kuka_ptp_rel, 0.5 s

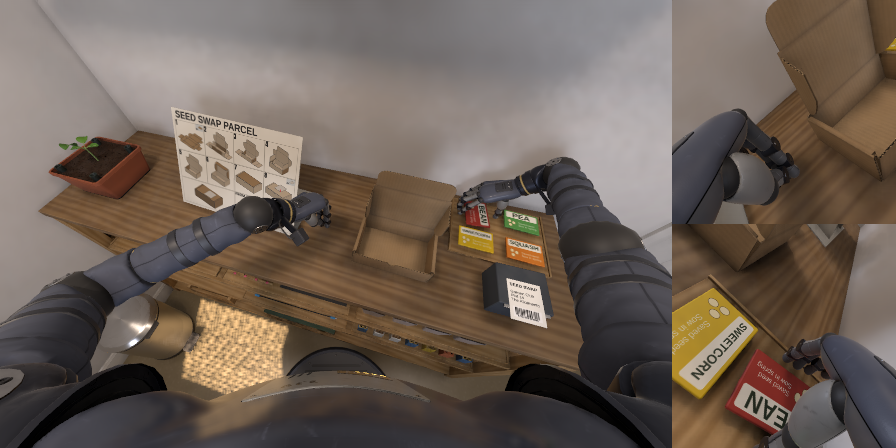R joints 55 38 -31 22 84 -84 -111, 583 -460 850, 6 -3 -100, 21 98 -1, 94, tips 16 -8 124, 21 101 125, 4 102 126, -13 102 122, -28 99 105. L joints 38 41 -61 116 37 -46 31, 481 29 937, 8 -29 -95, -76 60 -25, 0, tips 12 -50 121, 21 -47 124, 5 -53 125, -13 -50 121, -28 -53 109. Torso joints 768. Base. Head 0 56. Camera 121 0 1467, 56 0 -83, 0 -100 0

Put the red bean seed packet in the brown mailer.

R: PTP_REL {A1 0.21, A2 -0.51, A3 -0.01, A4 -1.37, A5 -0.15, A6 0.39, A7 -0.94}
R: GRIP(94.2)
